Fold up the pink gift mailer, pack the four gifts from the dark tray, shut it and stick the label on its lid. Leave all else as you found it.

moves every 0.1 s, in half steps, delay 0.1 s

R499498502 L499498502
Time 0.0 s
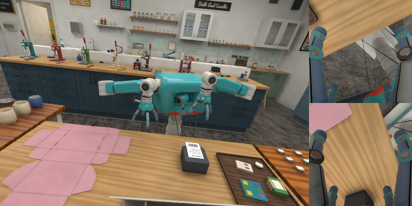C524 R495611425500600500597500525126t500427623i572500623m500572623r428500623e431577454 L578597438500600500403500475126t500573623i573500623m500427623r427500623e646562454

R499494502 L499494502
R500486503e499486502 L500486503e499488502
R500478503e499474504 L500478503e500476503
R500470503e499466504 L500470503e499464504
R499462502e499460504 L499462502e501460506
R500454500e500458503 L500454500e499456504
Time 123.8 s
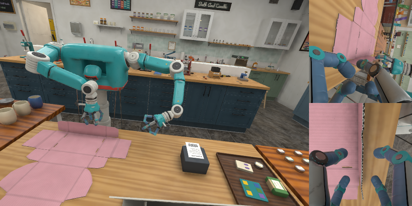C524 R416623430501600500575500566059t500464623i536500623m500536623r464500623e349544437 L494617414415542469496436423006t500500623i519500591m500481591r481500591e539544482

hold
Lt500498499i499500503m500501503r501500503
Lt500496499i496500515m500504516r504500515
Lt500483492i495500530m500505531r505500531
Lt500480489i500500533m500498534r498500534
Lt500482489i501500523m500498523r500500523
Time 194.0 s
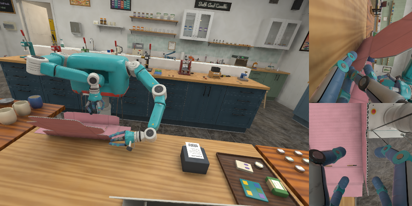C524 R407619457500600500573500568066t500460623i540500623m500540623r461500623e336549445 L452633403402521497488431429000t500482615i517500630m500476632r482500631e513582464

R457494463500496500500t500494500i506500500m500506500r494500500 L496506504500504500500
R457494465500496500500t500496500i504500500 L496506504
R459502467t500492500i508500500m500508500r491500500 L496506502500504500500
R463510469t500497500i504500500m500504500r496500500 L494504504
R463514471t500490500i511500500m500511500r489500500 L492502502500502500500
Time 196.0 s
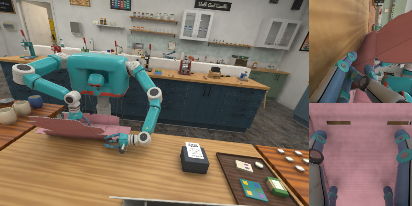C524 R385645439500600500571500570126t500427623i573500623m500573623r427500623e318564446 L444638405402520505482431430000t500482615i517500630m500476632r482500631e507586461

R500510500
R500510500 L498496502
Ri499500500
hold
Ri498500500m500499500r501500500
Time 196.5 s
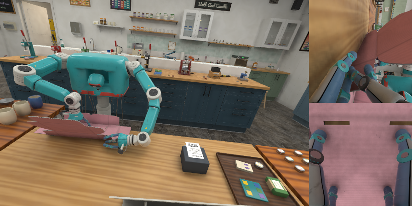C524 R385646439500600500571500570126t500427623i574500623m500574623r427500623e319565446 L443639405402520506481431430000t500482615i517500630m500476632r482500631e506586461

hold
Ri497500501m500498501 L500496502
L498496514
L499494526
L501494530
Ri496500502 L499496530
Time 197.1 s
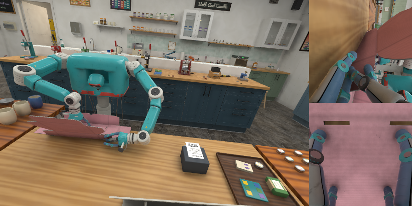C524 R385647439500600500571500570126t500427623i574500622m500574623r427500623e319565446 L443638409402521506481431430000t500482615i517500630m500476632r483500631e511585463

L497492532
Rm500497501 L497488534e530480513
Re502500500 L499488534r499500500
Ri495500502 L497488532
Rt500502500 L493488528
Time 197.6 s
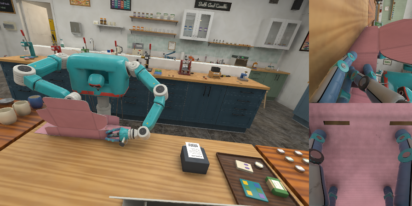C524 R385647439500600500571500570126t500427623i574500623m500573623r427500623e319565446 L442636418402521506481431430000t500482615i517500630m500476632r484500630e518580467

Rr502500500 L487490526r497500501
Rt500502501r502500501 L485492522m500505499
Rm500497502 L483492522m500504499r496500501
L478492521r495500501
Ri494500503 L474492517
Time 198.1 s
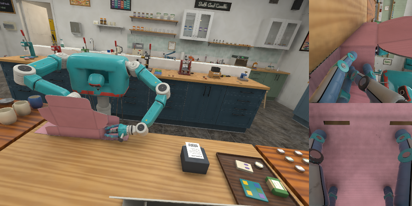C524 R385646439500600500571500570126t500427623i574500623m500573623r427500623e319565446 L438635424402520506481431430000t500482615i517500630m500477631r485500630e520579469

L474494513m500502500r494500501
Rm500496501 L476494511r494500501
Rr502500501 L486494508r494500501
Lm500504499r496500501
Ri494500502
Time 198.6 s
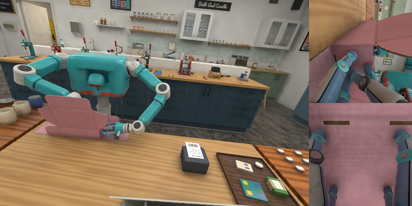C524 R385646439500600500571500570126t500427623i573500623m500573623r427500623e319565446 L433634426402520506481431430000t500482615i517500630m500475632r481500631e520579469

Lm500505499r498500501
Lm500506499r498500501
Rt500502501i494500502
Lr499500500
Rm500496502 Lr501500500
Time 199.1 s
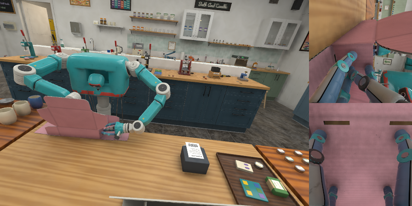C524 R385646439500600500571500570126t500427623i573500623m500573623r427500623e319565446 L434634426402520506481431430000t500482615i517500630m500476632r479500631e520579469

Ri493500502r503500501 L498498500
L492498504
L484498510r501500499
L478498517r502500499
L476500517r499500500
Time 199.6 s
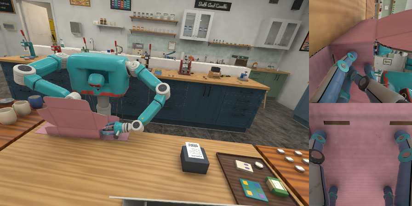C524 R386646439500600500571500570126t500427623i573500623m500573623r427500623e319565446 L431634428402520506481431430000t500482615i517500630m500476632r482500631e520580470

Rm500495501 L472500517r499500500
L470500515r501500500
L472498513r501500500
L472498513
L478498509
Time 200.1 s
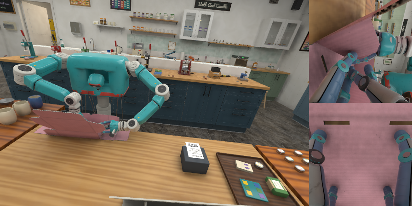C524 R386646439500600500571500570126t500427623i573500623m500573623r427500623e319565446 L424635432402520506481431430000t500482615i517500630m500476632r482500631e519582469

Rm500496502
Rt500503500
Ri494500503
hold
Rt500502501 L498498498
L494498492i500500501
L492498490
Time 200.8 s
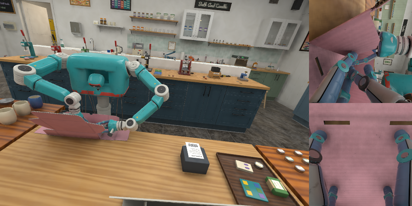C524 R386646439500600500571500570126t500428623i573500623m500573623r427500623e319565446 L422635432402520506481431430000t500482615i516500630m500476632r482500631e518583468

L494500488i502500501
Ri494500502 L496500490i501500500
Li503500500
Rm500495502
hold
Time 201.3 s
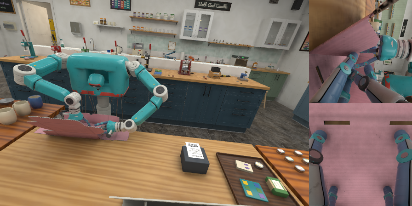C524 R386646439500600500571500570126t500428623i573500623m500573623r427500623e319565446 L421635430402520506481431430000t500482615i516500630m500476632r482500631e516583467

Rt500501501 Li504500501
L500496500i503500501
hold
Li502500501
hold
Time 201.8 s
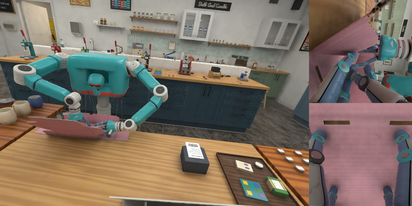C524 R386646439500600500571500570126t500427623i573500623m500573623r427500623e319565446 L421635430402520506481431430000t500482615i518500631m500476632r482500631e517583467

Li503500501
Rm500496502 Li500500499
Li499500499
Li497500499
Li505500501
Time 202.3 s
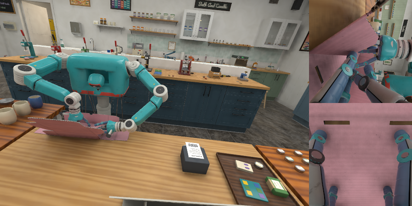C524 R386646439500600500571500570126t500427623i573500623m500573623r427500623e319565446 L421635430402520506481431430000t500482615i514500630m500476632r482500631e517583467

Li508500501
Li509500501
Li508500501
Rt500501500 Li508500501
Ri494500501 Li509500500
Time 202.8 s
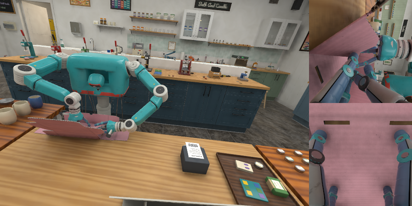C524 R386646439500600500571500570126t500427623i573500623m500573623r427500623e319565446 L421635430402520506481431430000t500482615i515500630m500477632r482500631e517583467

Rr502500501
Li508500500
Ri495500502 Li505500500
Li505500500
hold
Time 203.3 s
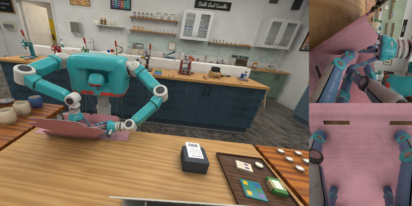C524 R386646439501600500571500570126t500427623i572500623m500573623r427500623e319565446 L421635430402520506481431430000t500482615i521500630m500477632r482500631e517583467

Li503500500
Li502500501
Ri496500502m500496501 Li501500501
hold
Li500500501
Ri496500502m500496501 Li500500501
Li499500501
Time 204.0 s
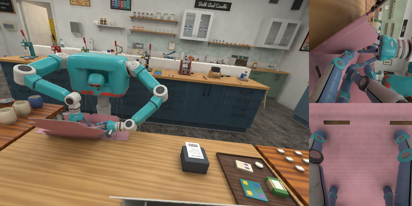C524 R386646439500600500571500570126t500427623i572500623m500572623r427500623e319565446 L421635430402520506481431430000t500482615i521500631m500477632r482500631e517583467

hold
hold
Li498500500
Li498500500
Li498500500
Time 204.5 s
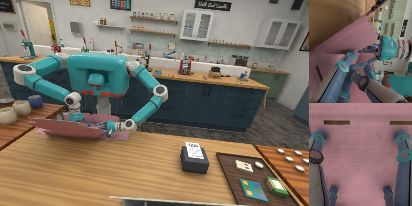C524 R386646439500600500571500570126t500427623i572500623m500572623r427500623e319565446 L421635430402520506481431430000t500482615i519500631m500477632r482500631e517583467

Li501500500
Li499500500
hold
Rm500497502
hold
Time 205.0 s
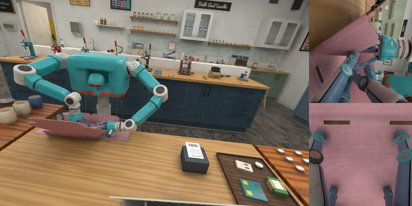C524 R386646438500600500571500570126t500427623i572500623m500573623r427500623e319565446 L421635430402520506481431430000t500482615i517500631m500477632r482500631e517583467

Ri497500501
Rt500500501 Li502500500
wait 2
Rt500501500 Li504500500
Li505500500
Li506500500
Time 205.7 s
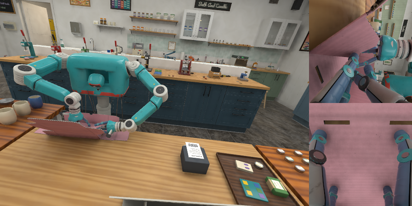C524 R386646439500600500571500570126t500427623i572500623m500573623r427500623e319565446 L421635430402520506481431430000t500482615i513500630m500477632r482500631e517583467

Li506500500
Li507500500
Li508500500
Li509500500
Li510500500
Li508500499
Rm500497501 Li508500499
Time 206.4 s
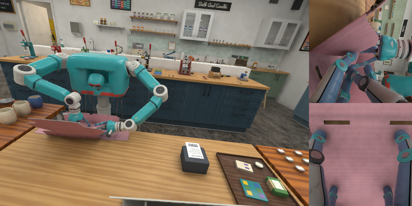C524 R386646439500600500571500570126t500427623i572500623m500573623r427500623e319565446 L421635430402520506481431430000t500482615i520500630m500477632r482500631e517583467

Li506500500
Rr501500500 Li504500501
hold
Rt500501500 Li501500501
Rm500497501 Li500500501
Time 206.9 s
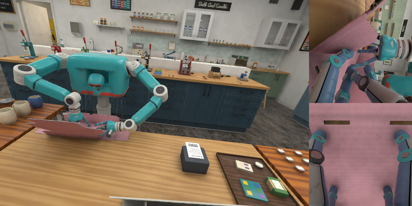C524 R386646438500600500571500570126t500427623i572500623m500573623r427500623e319565446 L421635430402520506481431430000t500482615i524500629m500477632r482500631e517583467

Ri498500501r501500501 Li500500501
Li499500501
Li499500501
Li499500501
Rm500497501 Li498500501
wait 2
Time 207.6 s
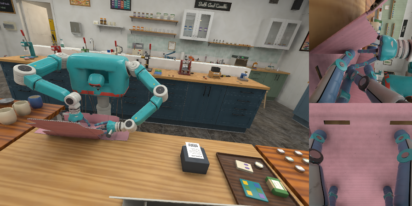C524 R386646438500600500571500570126t500427623i573500623m500573623r427500623e319565446 L421635430402520506481431430000t500482615i521500631m500477632r482500631e517583467

Li497500499
Li498500500
Li498500500
Rt500501501 Li499500500
Ri497500501 Li497500499
